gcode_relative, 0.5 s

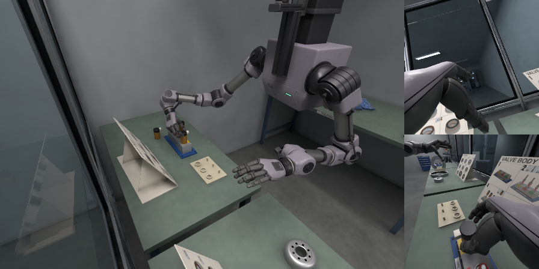R 464 -318 136, -49 30 -82, 51 86 1, 55, tips 15 12 125, 24 82 126, 5 83 125, -12 41 60, -27 39 55. L 411 263 280, 78 -24 -58, -62 -22 -75, 96, tips 15 12 123, 26 -105 124, 5 -106 125, -16 -106 122, -40 -102 103. Base. Camera 730 686 786, -31 -78 -54, -93 37 0

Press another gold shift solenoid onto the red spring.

T1 G91 G1 X15.5 Y-33.4 Z17.0 A0.7 B1.3 C-16.6 S62.4
T1 M100 (middle) 0.0 -0.9 0.0
T1 M100 (ring) 0.2 -0.9 4.4
T1 M100 (little) -0.5 -0.9 2.0
